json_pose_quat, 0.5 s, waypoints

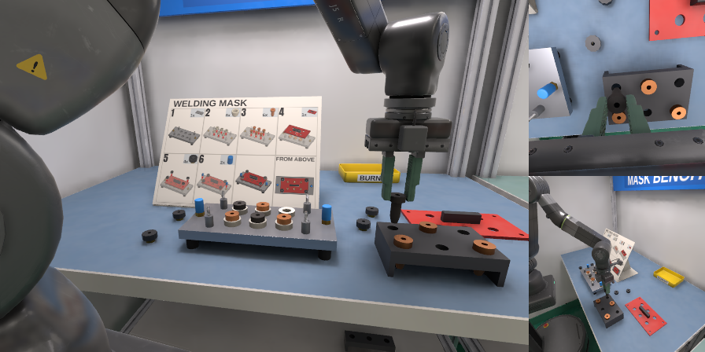R 463 -302 109, 0 0 -100, 11 -99 0, 25. Base. Camera -9 -212 265, 92 28 -28, 28 -96 -2
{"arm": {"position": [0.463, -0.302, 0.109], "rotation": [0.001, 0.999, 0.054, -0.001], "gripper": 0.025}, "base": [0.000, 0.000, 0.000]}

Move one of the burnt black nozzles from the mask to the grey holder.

{"arm": {"position": [0.462, -0.302, 0.078], "gripper": 0.000}}
